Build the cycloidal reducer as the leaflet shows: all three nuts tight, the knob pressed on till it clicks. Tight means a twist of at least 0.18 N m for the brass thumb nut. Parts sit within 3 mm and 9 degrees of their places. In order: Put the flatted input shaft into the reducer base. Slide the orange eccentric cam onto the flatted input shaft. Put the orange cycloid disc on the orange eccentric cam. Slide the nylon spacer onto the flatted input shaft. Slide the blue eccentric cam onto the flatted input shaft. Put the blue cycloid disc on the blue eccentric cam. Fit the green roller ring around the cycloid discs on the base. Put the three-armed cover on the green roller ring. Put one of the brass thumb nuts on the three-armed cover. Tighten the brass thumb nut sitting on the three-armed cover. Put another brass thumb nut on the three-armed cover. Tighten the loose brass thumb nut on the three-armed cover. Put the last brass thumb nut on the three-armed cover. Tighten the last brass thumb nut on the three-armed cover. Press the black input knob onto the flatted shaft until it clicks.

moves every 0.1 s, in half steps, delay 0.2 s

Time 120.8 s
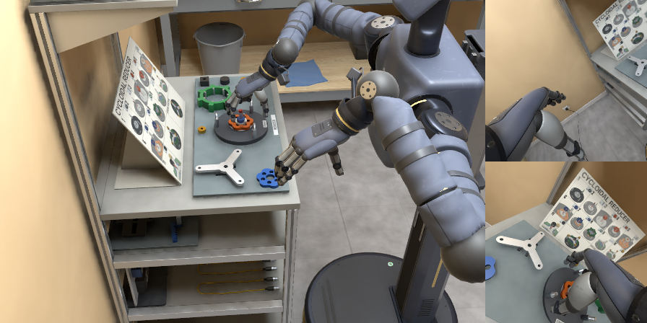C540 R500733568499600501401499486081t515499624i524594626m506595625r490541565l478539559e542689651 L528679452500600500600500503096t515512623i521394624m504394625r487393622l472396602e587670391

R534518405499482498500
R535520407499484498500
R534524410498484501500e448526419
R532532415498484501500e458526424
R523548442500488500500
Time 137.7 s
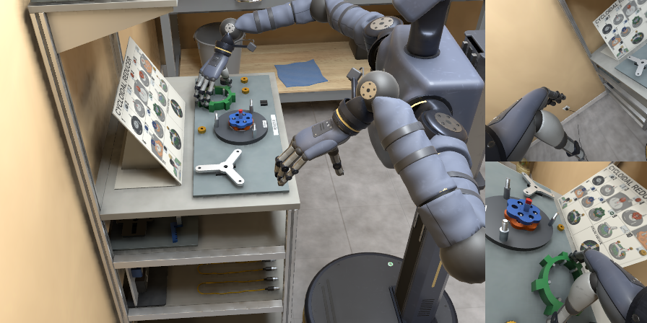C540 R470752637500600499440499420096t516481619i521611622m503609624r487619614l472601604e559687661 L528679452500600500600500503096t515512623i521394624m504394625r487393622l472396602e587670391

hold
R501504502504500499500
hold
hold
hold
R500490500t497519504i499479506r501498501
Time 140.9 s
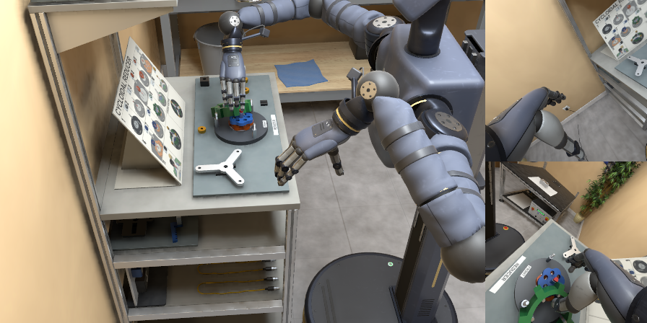C540 R490730598501600499506499400069t515507625i521601626m504579625r488601622l472601604e554683659 L528679452500600500600500503096t515512623i521394624m504394625r487393622l472396602e587670391

Rt500503500m500495500r500495500l500495502
Rt500503500m500495500r500495500l500495502
Rt500503500m500495500r500495500l500495502
Rt500503500m500495500r500495500l500494501
Rt500503500m500495500r500495500
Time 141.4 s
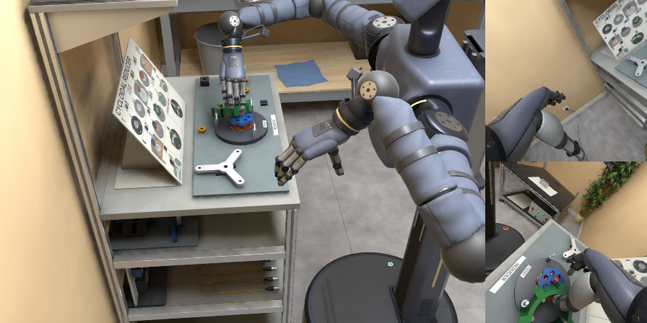C540 R490730598501600499506499400061t515511625i521602626m504572625r488594621l473591609e554683659 L528679452500600500600500503096t515512623i521394624m504394625r487393622l472396602e587670391

Rt500503500m500495500r500495500l500496500
Rt500503500m500495500r500495500l500496500
Rt500503500m500495500r500495500l500496500
Rt500503500m500495500r500495500l500496500
Rt500503500m500495500r500495500l500496500
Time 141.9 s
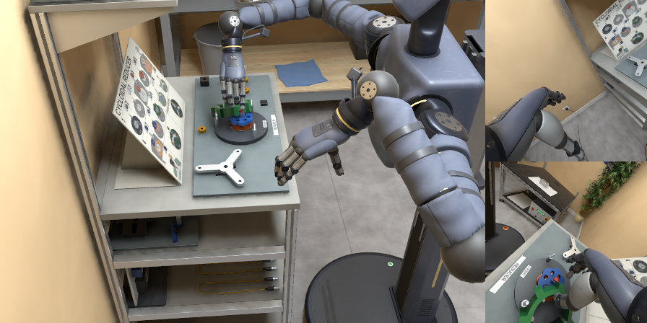C540 R490730598501600499506499400052t515515625i521602626m504564625r488586621l473583609e554683659 L528679452500600500600500503096t515512623i521394624m504394625r487393622l472396602e587670391

Rt500503500m500495500r500495500l500496500
Rt500503500m500495500r500495500l500496500
Rt500503500m500495500r500495500l500496500
Rt500504500m500494500r500495500l500496500
Rr500495500l500496500
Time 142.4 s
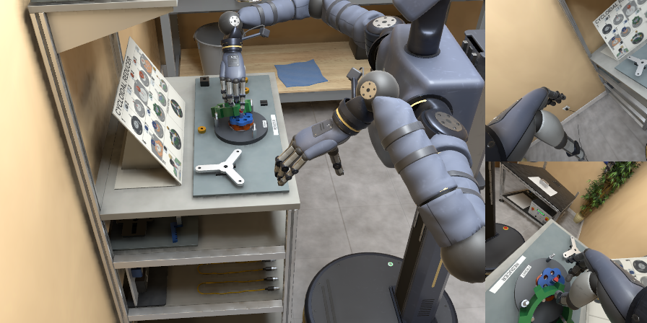C540 R490730598501600499506499400044t515520625i521602626m504556626r488578621l473577609e554683659 L528679452500600500600500503096t515512623i521394624m504394625r487393622l472396602e587670391

Rt500504500r500495500l500496500
Rt500504500r500495500l500496500
Rt500504500r500495500l500495500
Rt500504500r500495500l500495500
Rt499504500r500495500l500495500
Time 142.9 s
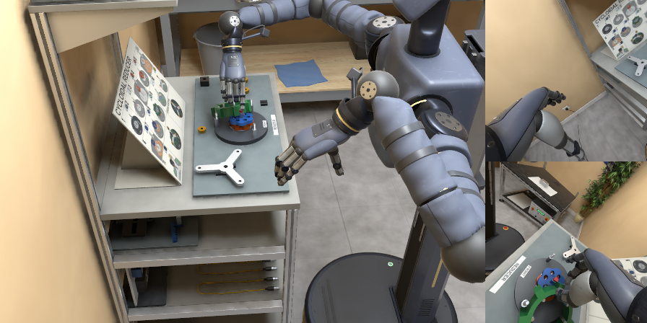C540 R490730598501600499506499400035t516526625i521602626m504551626r488569621l473569609e554683659 L528679452500600500600500503096t515512623i521394624m504394625r487393622l472396602e587670391

Rt499504500r500495500l500495500
Rt500504500r500495500l500495500
Rt500504500r500495500l500494500
Rt500505500r500495500l500494500
Rt500505500r500495500l500494500
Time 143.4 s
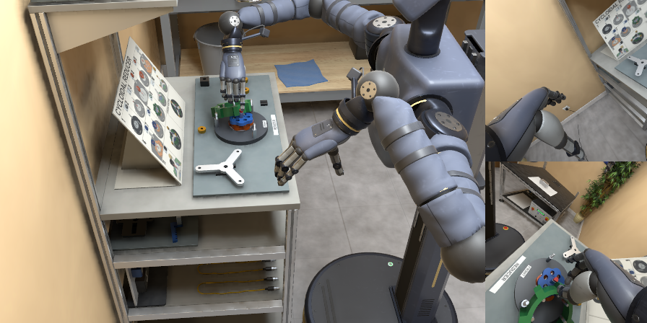C540 R490730598501600499506499400030t515531625i521602626m504551626r488562622l472562609e554683659 L528679452500600500600500503096t515512623i521394624m504394625r487393622l472396602e587670391

Rt500505500r500495500l500494500
Rt500505500r500495500
Rt500505500r500495500
Rt500505500r500496500
Rt500507498i500498501m500498499r499515500l499514500
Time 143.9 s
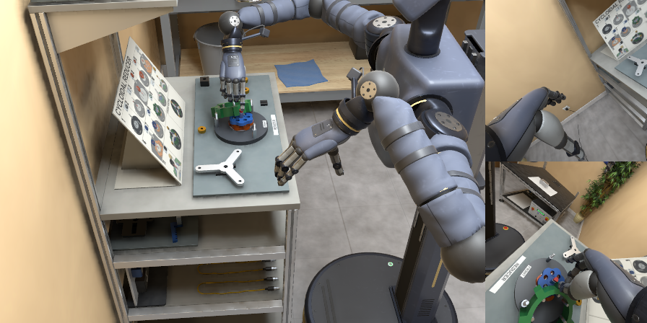C540 R490730598501600499506499400022t515539625i521602626m504551626r488554622l472553610e554683659 L528679452500600500600500503096t515512623i521394624m504394625r487393622l472396602e587670391

Rt501515493i500492502m500495497r500518500l500520500
Rt500501500i500498500m500499500r500495500l501500500
Ri500499499r500494500l501493499
Ri500500498r500493499l501492499
Ri500498499r500494499l501493499
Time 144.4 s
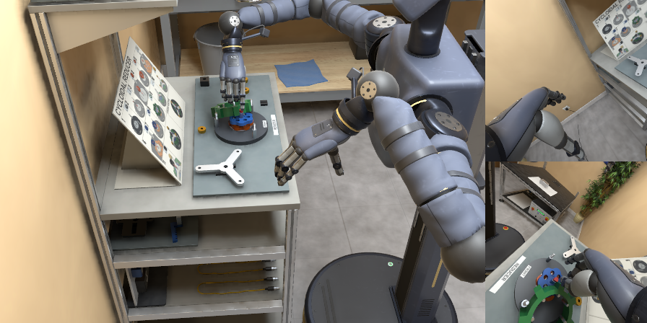C540 R490730598501600499506499400011t516547623i521597627m504550625r487560623l472563610e554683659 L528679452500600500600500503096t515512623i521394624m504394625r487393622l472396602e587670391

Ri500496500r500494500l500495500
Ri500494500
hold
Ri500495500
Ri500494500
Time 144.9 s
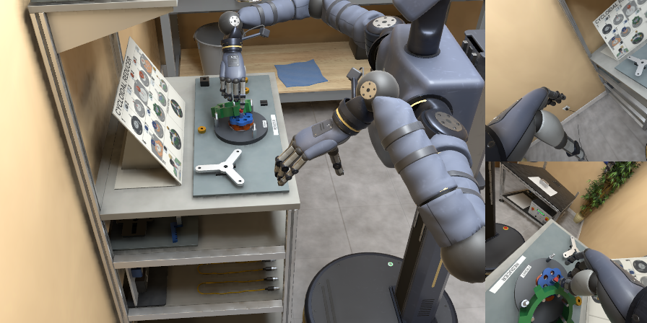C540 R490730598501600499506499400011t516544624i521591625m504550626r487552622l472553609e554683659 L528679452500600500600500503096t515512623i521394624m504394625r487393622l472396602e587670391

Ri500494500
Ri500495500
Ri500495500
Ri500495500
Ri500495500
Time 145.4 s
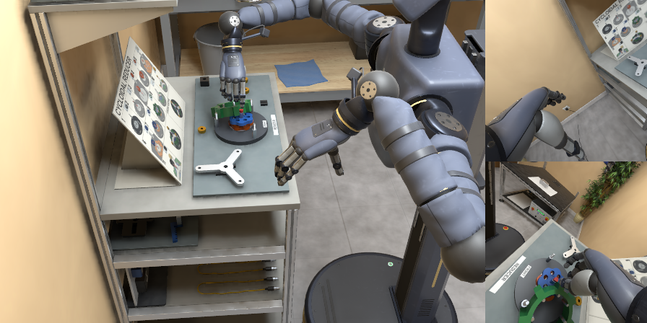C540 R490730598501600499506499400007t516544624i521582625m504550626r487551622l472553609e554683659 L528679452500600500600500503096t515512623i521394624m504394625r487393622l472396602e587670391

Ri500495500
Ri500495500
Ri500495500
Ri500495500
R500500500500502500500t499486500i500488500m500513500r501508499l500512500
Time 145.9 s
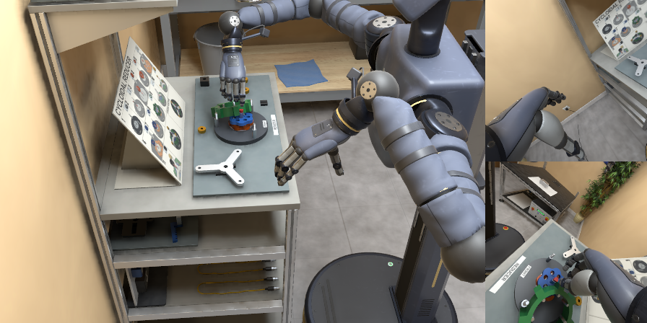C540 R490730598501600499506499400003t516544624i521574625m504550626r487551622l472553609e554683659 L528679452500600500600500503096t515512623i521394624m504394625r487393622l472396602e587670391

R500500504497506499500t499479500i500498500m500518501r500520501l499517500
R497502508495512498500t499472500i500510500m500524501r500522501l500524500
R494504513492520497500t500472500i500521500m500522500r500523501l500526500
R493506516492526495500t500472500i500525500m500523500r500524500l501523498
R495506519491532493500t500474499i500524500m500525500r500525501l501518495
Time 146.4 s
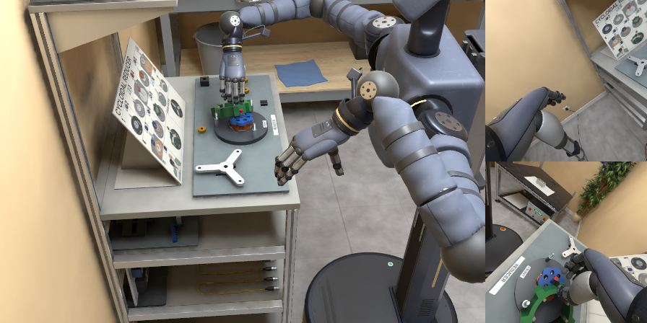C540 R489731600503600495497495400047t515516625i521579626m504576626r487575623l471581610e556683660 L528679452500600500600500503096t515512623i521394624m504394625r487393622l472396602e587670391

R492504518489532494500t500475494i500525494m500531495r500527495l501520489
R493504520489532494500t500479492i500523490m500526491r500525491l500523486
R493506520490532491500t503480489i500520488m500521489r500522489l498522484
R493506520492534490500t501487492m500512492
R492508518491532488500t502492495m500507496r500508495
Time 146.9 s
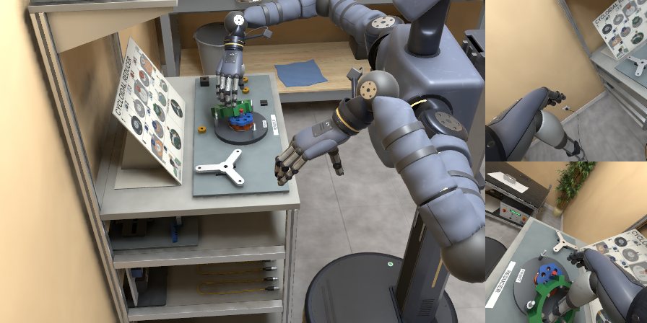C540 R488732604506599486471488405096t515480619i521615619m504614620r487613617l473610598e563683663 L528679452500600500600500503096t515512623i521394624m504394625r487393622l472396602e587670391

R492508518489532489500t499498498m500503498
R492506518491532488500t498500499
R493506520491532488500
R493506520491532488500t499500500
R493506520492532486500
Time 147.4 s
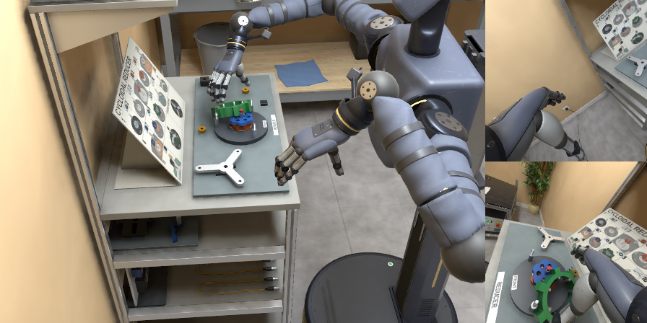C540 R486734609511596475443485420096t516470612i521624612m504624614r487624610l471620590e568683665 L528679452500600500600500503096t515512623i521394624m504394625r487393622l472396602e587670391

R493506520492532484500
R492508518492530484500
R491510516494528485500
R494518513495526487500
R497526508496520489500
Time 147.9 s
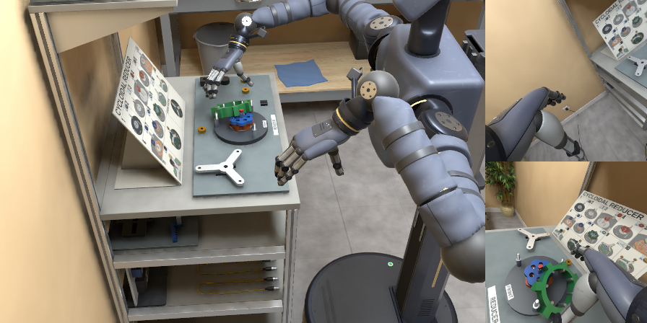C540 R484735613515592464420489441096t515470613i521624612m504624614r487624610l471620590e571682665 L528679452500600500600500503096t515512623i521394624m504394625r487393622l472396602e587670391

R501528502498510494500
R503524497
R503514497
hold
hold
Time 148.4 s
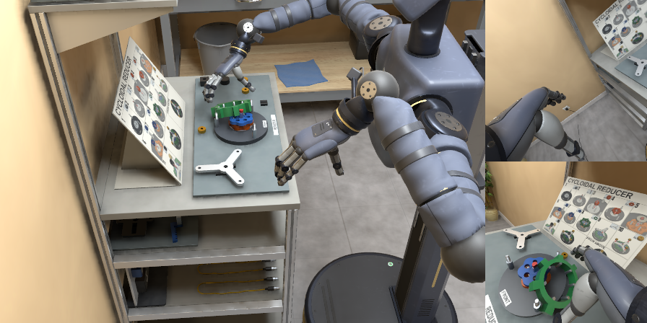C540 R484742614516590459413493451096t515470612i521624612m504624614r487624610l471620590e571683666 L528679452500600500600500503096t515512623i521394624m504394625r487393622l472396602e587670391

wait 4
R500508496
R501516491
R502522489
R502522489
R501516491
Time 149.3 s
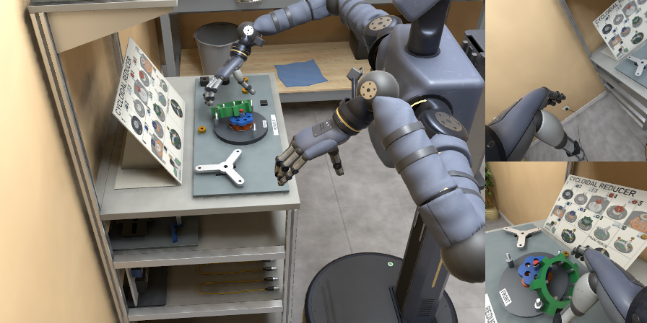C540 R484744613516590460413493451096t515470612i521624612m504624614r487624610l471620590e570684665 L528679452500600500600500503096t515512623i521394624m504394625r487393622l472396602e587670391

R502510495
hold
R500502500
hold
R500500500
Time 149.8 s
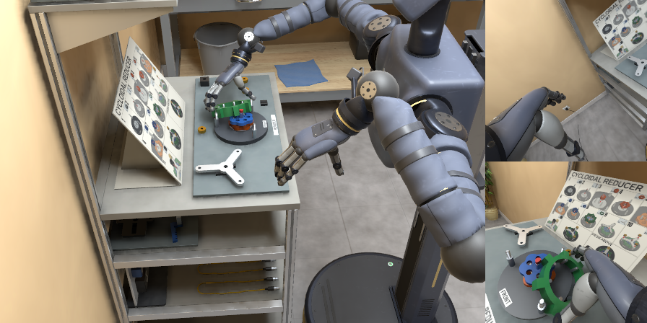C540 R484747611516590460413493451096t515470612i521624612m504624614r487624610l471620590e570685665 L528679452500600500600500503096t515512623i521394624m504394625r487393622l472396602e587670391

Rt500504502i500496503m500496503r500496503l501496504
Rt500505503i500495504m500496504r500495504l501495505
Ri500495504m500496504r500495504l501495505
Ri500495504m500495504r500495504l500495504
Ri500494504m500494504r500499500l500495504
Rt500501501i500494504m500494504l500495504
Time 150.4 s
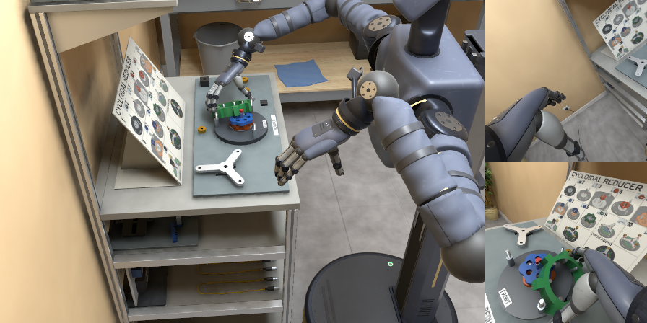C540 R484747611516590460413493451096t515475616i521618617m504618619r487620614l472613596e570685665 L528679452500600500600500503096t515512623i521394624m504394625r487393622l472396602e587670391

Rt500503502i500493504m500494503l500495504
Rt500504502i500494503m500494503l500496503
Rt500505503i500498501m500494503l500493504
Rt500499500m500495502
Rt500503501i500495502m500499500l500498501
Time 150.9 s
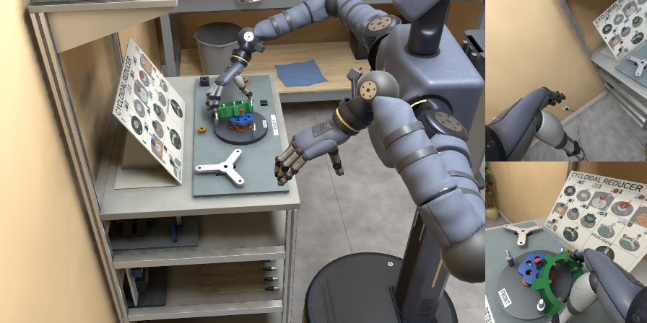C540 R484747611515590459413493451096t515478618i521612621m504609624r487619614l472603603e570685665 L528679452500600500600500503096t515512623i521394624m504394625r487393622l472396602e587670391

Rt500510503i500492503m500498499
Rt500516505i500489504m500496500r500499501
Rt500515505i500488504m500495501
Rt500513504i499487504m500494501r500498501
Rr500497501
hold
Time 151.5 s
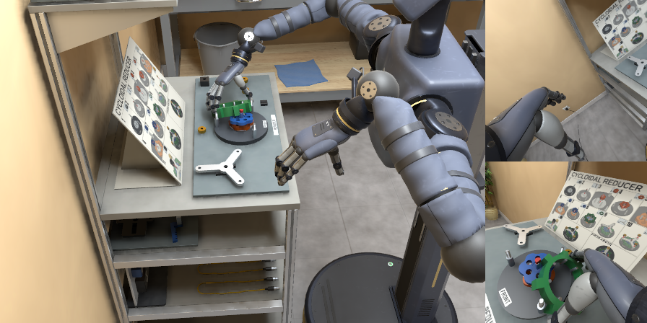C540 R484747612516590460413493451096t515481619i521612621m504610624r487620614l472603603e570685665 L528679452500600500600500503096t515512623i521394624m504394625r487393622l472396602e587670391

hold
hold
R496490501t499516504i499486504m500493501r501498501
R495476504502500499500t499520505i499484505m500492502e501486502
R493458505507502502500
R496444501513500506500r501497501
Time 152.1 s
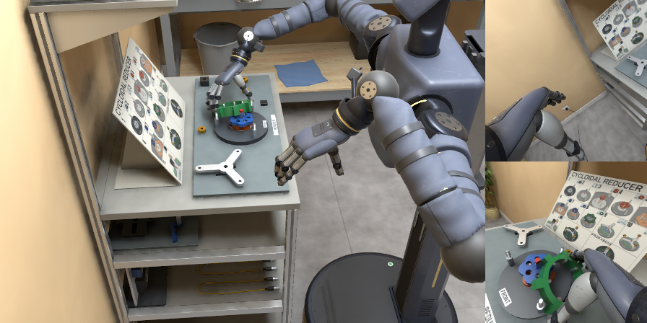C540 R484745612516590460413494450096t515481619i521611621m503610624r487619614l472603603e570684665 L528679452500600500600500503096t515512623i521394624m504394625r487393622l472396602e587670391

R503440497516496509500m501492501
R505442492520494512500
R507460484522486513500
R509478479523480515500
R510490477521476516500
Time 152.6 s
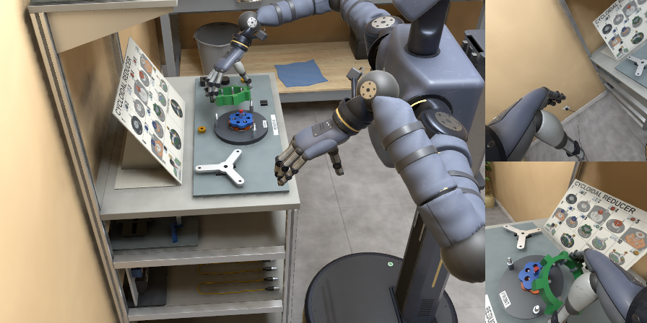C540 R484732611510596476416495445096t515481619i521611622m504609624r487619614l472603603e572680666 L528679452500600500600500503096t515512623i521394624m504394625r487393622l472396602e587670391

R510492477520474514500
R512494476521472511500
R512496476520472512500
R511498479514470508500
R510498481510466505500
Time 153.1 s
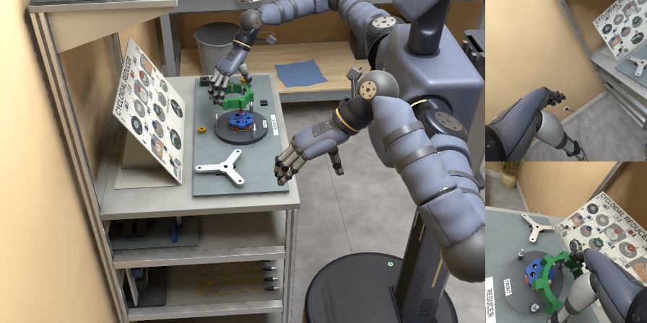C540 R486731606502600497432498426096t515481619i521611622m504609624r487619614l472603603e569680665 L528679452500600500600500503096t515512623i521394624m504394625r487393622l472396602e587670391

R509500484505464502500
R508500486500464500500
R506500487500464500500t499519504i499483505m501492501
R506500489500464500500
R508502488499464498500
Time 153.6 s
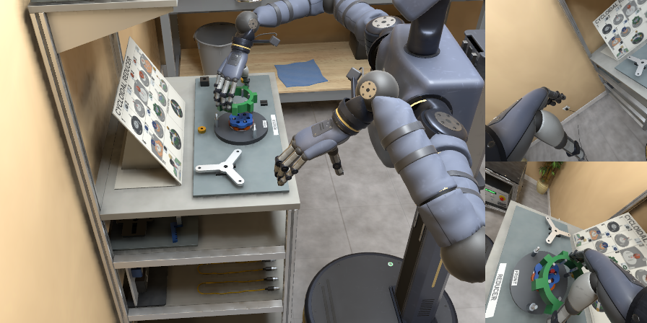C540 R488732602499600501463501407096t515481620i521611622m504609624r487619614l472603603e564681664 L528679452500600500600500503096t515512623i521394624m504394625r487393622l472396602e587670391

R508502488499466498500e475498490
R506500487500466500500
R505498490500468500500t498517504m501491501
R505500490500474500500
R505500492500478500500
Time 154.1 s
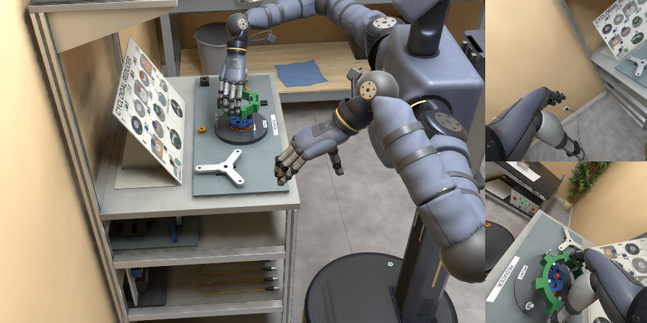C540 R490733599500600501491501400096t515481620i521611622m504610624r487619614l472603603e557682661 L528679452500600500600500503096t515512623i521394624m504394625r487393622l472396602e587670391

R504498494500482500500
R505498496500484500500
R503498497500488500500
R501498497500494500500
R501498497
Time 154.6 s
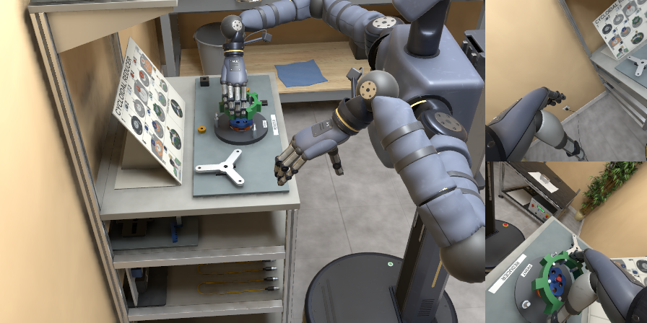C540 R491733597499600501507501400096t515481619i521611622m504609624r487619614l472603603e554683659 L528679452500600500600500503096t515512623i521394624m504394625r487393622l472396602e587670391

hold
hold
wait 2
R500508500501498497500
R502518499500498496500t497516504i498482505r501496502
R501528497501500497500
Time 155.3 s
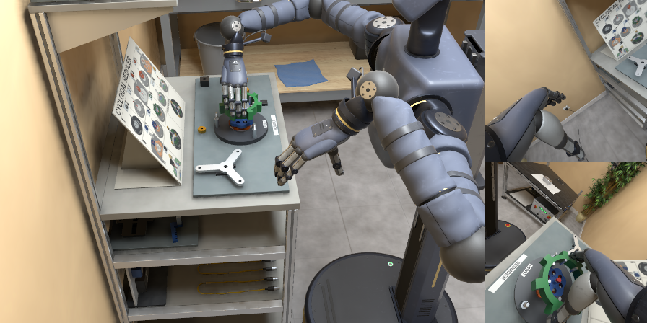C540 R491734597500600501508501400096t515481619i521611622m504609624r487619614l472603603e553683659 L528679452500600500600500503096t515512623i521394624m504394625r487393622l472396602e587670391

R499530498
R500524500
R500514500
R502508499
R502506499
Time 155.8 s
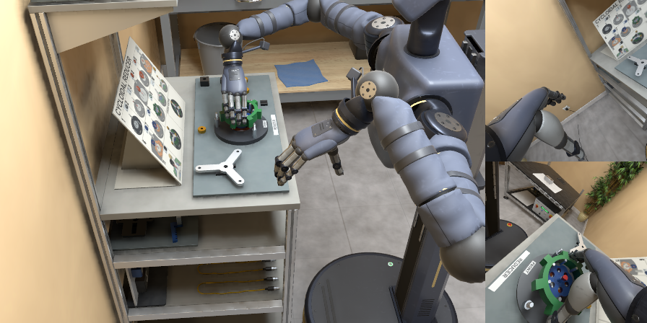C540 R491741597501600502508502400096t515480619i521611622m504609624r487618614l472603603e553685658 L528679452500600500600500503096t515512623i521394624m504394625r487393622l472396602e587670391

R500504500
R500504500
Rt499516504
hold
hold
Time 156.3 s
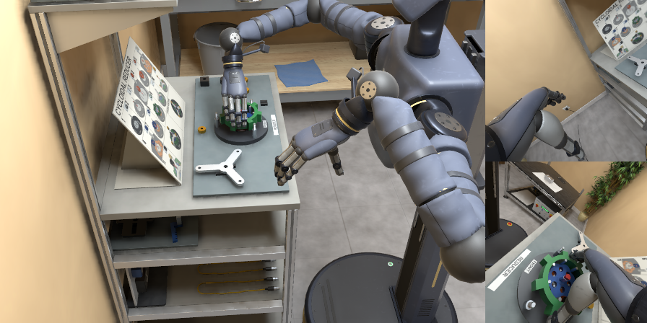C540 R491743597501600502508502400096t515480619i521611622m504609624r487618614l472603603e553686658 L528679452500600500600500503096t515512623i521394624m504394625r487393622l472396602e587670391

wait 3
R502496499
hold
R500496500
R500496500
R500498500
R502506499
R502516499
R502520499
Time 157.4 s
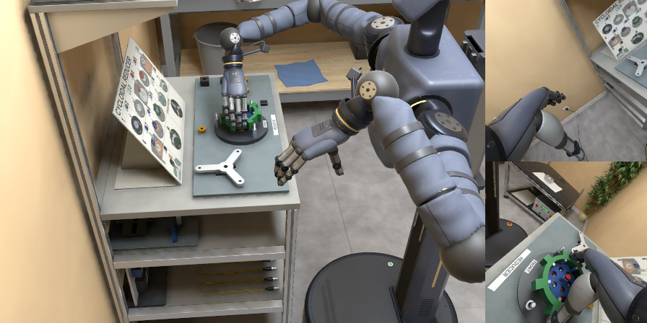C540 R491744597501600502508502400096t515480619i521611622m504609624r487618614l472603603e553686658 L528679452500600500600500503096t515512623i521394624m504394625r487393622l472396602e587670391

R500522500
R500516500t499515504i498482505
R500508500
R502502499
hold
